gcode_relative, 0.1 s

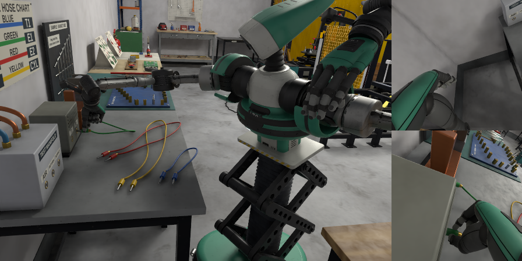R 584 -498 61, 27 -3 -96, -60 -79 -14, 2, tips 16 34 124, 16 58 125, 6 45 62, -10 43 56, -22 42 51. L 338 351 362, 0 0 -100, -100 0 0, 96, tips 15 12 123, 21 -106 124, 4 -106 125, -13 -107 122, -28 -104 102. Base. Camera 880 645 520, -56 -74 -38, -81 58 5

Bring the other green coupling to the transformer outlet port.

T1 G91 G1 X1.3 Y-0.4 Z-0.7 A0.0 B0.0 C0.0 S0.0
T1 M100 (thumb) -0.1 -2.8 2.0
T1 M100 (index) 0.0 2.1 2.1
